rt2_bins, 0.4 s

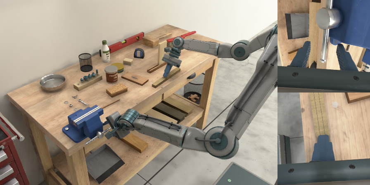R 712 51 914, 2 54 -84, 100 -4 0, 0. L 595 614 923, 71 -1 -71, 71 0 71, 50. Camera -114 1162 1766, 56 -59 -58, -73 -69 0

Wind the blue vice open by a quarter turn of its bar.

0 128 128 128 128 128 128 255 128 128 128 128 127 128 222
